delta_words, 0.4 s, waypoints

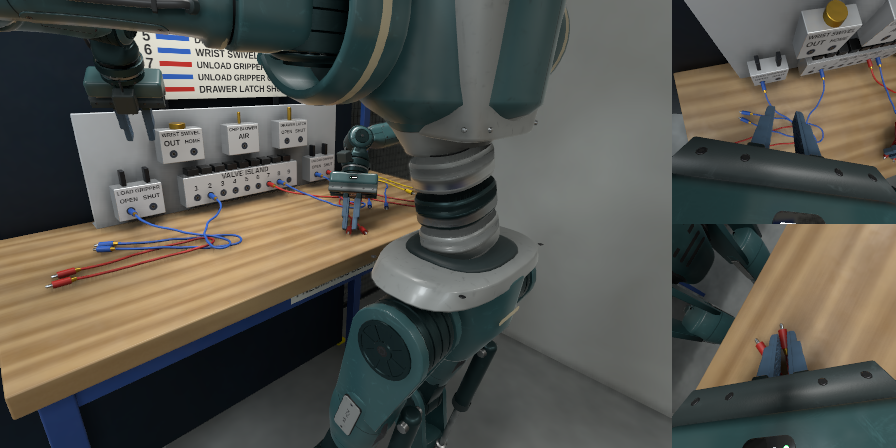R 41 327 801, -8 82 -57, -99 1 15, 11. L -361 117 716, -16 84 52, 96 1 29, 26. Base. Camera 345, 1 38 93, 100 -3 0

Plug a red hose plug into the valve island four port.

R left 13 up 32 away 11 cw 11 close 11 L right 0 ccw 1 B500500500
